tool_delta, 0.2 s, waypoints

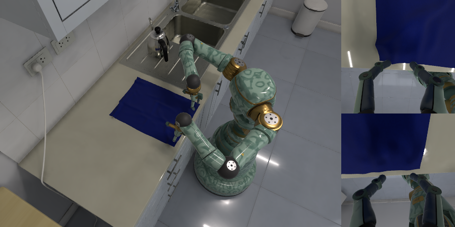R 128 984 694, 15 99 -8, 48 0 88, 36, tips 0 -24 96, 0 23 97. L 25 983 513, -15 99 8, 48 0 88, 28, tips 0 23 96, 0 -16 96. Camera 1869, 0 84 55, 100 0 0

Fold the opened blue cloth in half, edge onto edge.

R500500500500500500501t500500500i500501500 L500500500500500500515t500505500i500490500
